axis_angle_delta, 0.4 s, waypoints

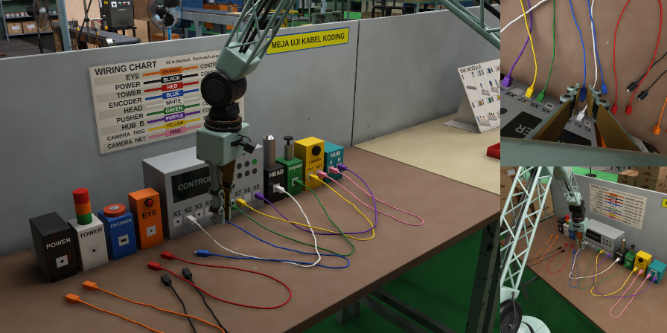R 397 -743 945, 2 -6 -100, 93 36 0, 15. Base. Camera 1041 232 1540, -56 -74 -37, -79 61 -2

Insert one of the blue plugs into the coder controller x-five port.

position: -5.4 -4.4 0.4; rotation: 0.05 0.02 -1.00 15.9; gripper: 0.0
base: 0.0 0.0 0.0
